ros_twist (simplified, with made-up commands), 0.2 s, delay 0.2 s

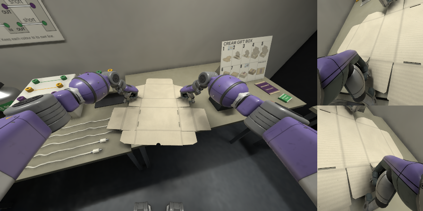R 632 -177 4, -10 -11 -99, 69 71 -14, 4, tips 13 14 108, 20 33 78, 5 34 78, -9 31 73. L 634 169 3, -10 10 -99, -68 72 14, 4, tips 13 -14 108, 19 -33 78, 6 -34 78, -9 -31 73. Base. Head 0 50. Camera 160 0 521, 64 0 -77, 0 -100 0

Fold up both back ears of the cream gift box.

right_twist: {linear: {x: 0.000, y: 0.053, z: 0.088}, angular: {x: 0.00, y: 0.00, z: 0.00}}
right_gripper: {position: 0.003}
right_thumb: {thumb_x: 0.000, thumb_y: 0.000, thumb_z: 0.000}
right_index: {index_x: 0.000, index_y: 0.000, index_z: 0.000}
right_middle: {middle_x: 0.000, middle_y: 0.000, middle_z: 0.000}
right_ring: {ring_x: 0.000, ring_y: 0.000, ring_z: 0.000}
left_twist: {linear: {x: -0.002, y: -0.057, z: 0.091}, angular: {x: 0.00, y: 0.00, z: 0.00}}
left_gripper: {position: 0.003}
left_thumb: {thumb_x: 0.000, thumb_y: 0.000, thumb_z: 0.000}
left_index: {index_x: 0.000, index_y: 0.000, index_z: 0.000}
left_middle: {middle_x: 0.000, middle_y: 0.000, middle_z: 0.000}
left_ring: {ring_x: 0.000, ring_y: 0.000, ring_z: 0.000}
cmd_vel: {linear: {x: 0.000, y: 0.000}, angular: {z: 0.00}}
head: {pan: 0.00, tilt: 0.00}
